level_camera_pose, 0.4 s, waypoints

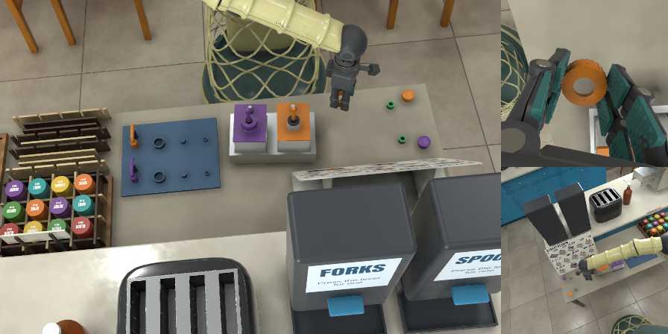R 178 1367 907, 1 100 -1, -34 0 -94, 40. Camera 2289, -5 89 45, 100 5 0
R545842477501600499466500406040

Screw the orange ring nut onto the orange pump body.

R535828471501600499545499411031
